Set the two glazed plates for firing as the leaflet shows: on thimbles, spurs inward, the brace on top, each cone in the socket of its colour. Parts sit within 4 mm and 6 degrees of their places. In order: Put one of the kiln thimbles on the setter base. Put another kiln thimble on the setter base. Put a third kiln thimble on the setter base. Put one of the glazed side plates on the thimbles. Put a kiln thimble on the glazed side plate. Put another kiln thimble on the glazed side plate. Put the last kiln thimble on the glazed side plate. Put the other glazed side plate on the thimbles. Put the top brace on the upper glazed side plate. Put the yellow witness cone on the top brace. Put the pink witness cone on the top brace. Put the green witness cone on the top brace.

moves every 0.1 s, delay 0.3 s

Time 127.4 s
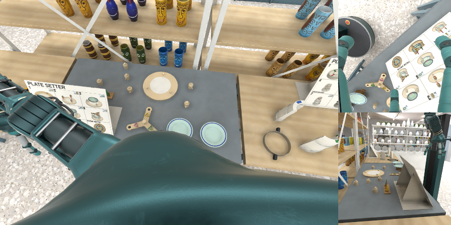C563 R368649303500600500482500598148t500416653i573542653m427542653e423584288

hold
R498497506501503502500t500506500i495497500m505497500
R495493516503507504500t500512500i490494500m510494500
R494487528505512507500t500511500i490494500m510494500
R496479537506516510500t500508500i491495500m509495500
R504475543506521512500t500506500i491495500m509495500
R513473544506526513500t500505500i491495500m509495500
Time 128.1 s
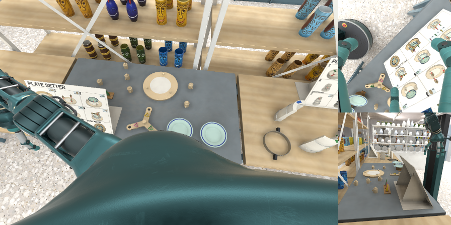C563 R367647307496600503489497599133t500425653i565537653m435537653e424586289

R524474542504529513500t500506500i491495500m509495500
R538477538501532513500t500507500i491495500m509495500
R550484531497534512500t500508500i490494500m510494500
R560495519493534509500t500508500i490494500m510494500
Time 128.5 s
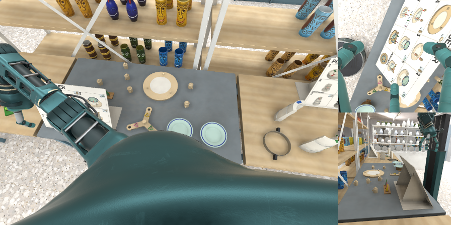C563 R369637325482597515524489597111t500433653i554531653m446531653e432597294

R561504508489532505500t500508500i490494500m510494500
R555512498487527503500t500508500i490494500m510494500
R545516492486522501500t500508500i489494500m511494500
R534516491488516500500t500510500i495497500m505497500
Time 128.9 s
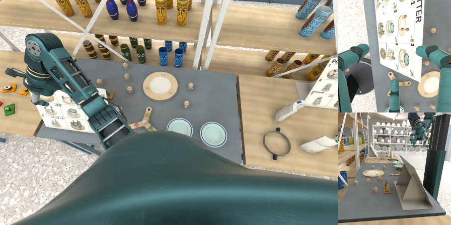C563 R390631337476595520567501574086t500443653i542524653m458524653e449614298

R523511493491511499500t500512500i495497500m505497500
R511506496495505499500t500512500
R503502499t500505498i491495497m509495497
Rt500502500i499499500m501499500
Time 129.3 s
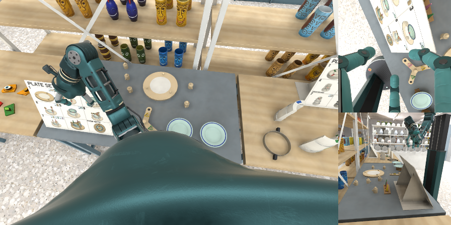C563 R408637334478597510585514550063t500455653i532519653m468519653e463625295

Rt500503500m499501500
Ri503502501 B499500502
Rt500502500 B495500513
B489500529
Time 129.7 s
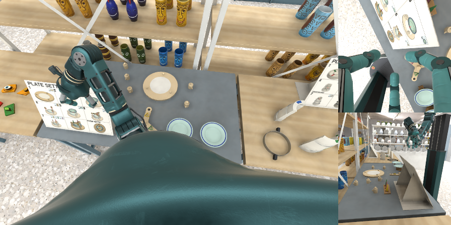C563 R410638333479598507587515548050t500463652i527516652m473516652e465627295

R499499497 B483499546
B478499558
B474498566
B473498570
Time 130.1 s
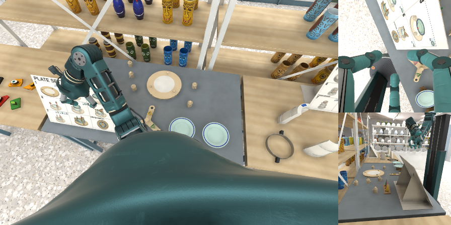C563 R410638333479598507586515548052t500466652i530517653m470517652e465627295

R500500499 B474498569
B476499562
R501500502 B479499553
B484499540
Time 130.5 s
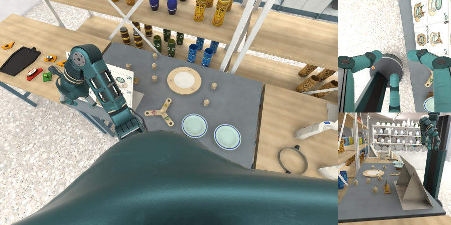C563 R410638333479598507587515548052t500466652i530517653m470517652e466627297

B491500524
R501501502 B498500510
R502501504 B508500512
B520500525
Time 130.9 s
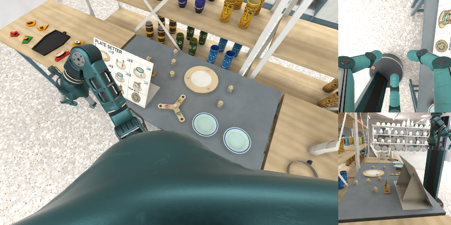C563 R410638333479598507587515548052t500466652i530517653m470517652e465627296

R499501503 B531501541
B540502555
R496502502 B547503564
B552503570
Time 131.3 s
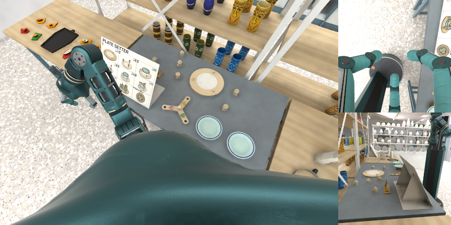C563 R410637334479597508586515548052t500466652i530517653m470517652e465627295

B554503573
B554504573
B551503570
B546503561
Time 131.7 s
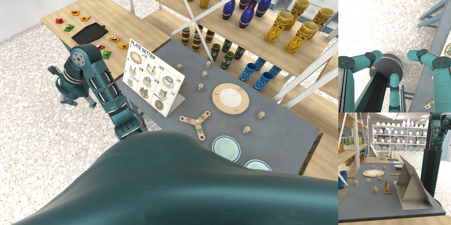C563 R410638333479598507586515548052t500466652i530517653m470517652e467627293

B539502551
B529501539
B518501524
R503498497
